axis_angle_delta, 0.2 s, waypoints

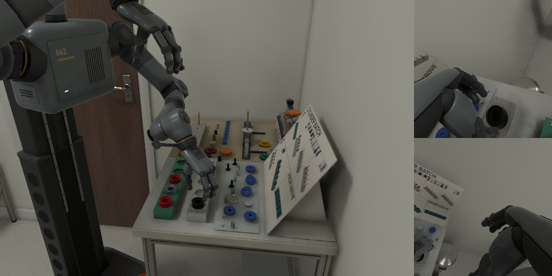R 469 -84 489, 0 0 -100, 100 0 0, 96, tips 17 -13 122, 29 106 123, 6 107 125, -18 107 121. L 519 16 84, -1 -1 -100, -97 24 1, 56, tips 17 -11 124, 27 -83 124, 6 -83 124, -13 -40 67. Base. Camera 907 -680 645, -41 80 -43, 89 46 0

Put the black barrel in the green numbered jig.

right position: -0.1 0.0 0.0; rotation: -0.01 -0.99 0.15 0.1; thumb: 0.0 0.0 0.0
left position: 0.2 -0.1 0.0; rotation: -0.69 -0.72 0.06 0.3; gripper: 5.6; thumb: 0.0 -0.1 0.0; index: 0.0 0.0 0.0; middle: 0.0 0.1 0.1; ring: 0.0 0.0 0.0
base: 0.0 0.0 0.0
